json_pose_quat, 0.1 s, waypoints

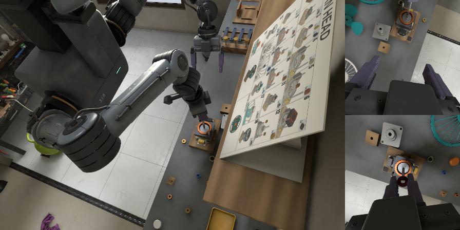R 449 3 188, 12 7 -99, 50 -86 0, 22. L 412 190 216, 9 -49 -87, -98 -17 0, 94. Base. Camera 631 -364 907, -34 40 -85, 91 36 -20
{"right": {"position": [0.449, 0.003, 0.188], "rotation": [0.019, -0.963, -0.260, -0.067], "gripper": 0.022}, "left": {"position": [0.412, 0.190, 0.216], "rotation": [0.166, 0.740, -0.621, 0.199], "gripper": 0.094}, "base": [0.000, 0.000, 0.000]}

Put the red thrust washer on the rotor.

{"right": {"position": [0.448, 0.003, 0.178], "gripper": 0.000}, "left": {"position": [0.413, 0.190, 0.215], "rotation": [0.165, 0.742, -0.619, 0.197]}}
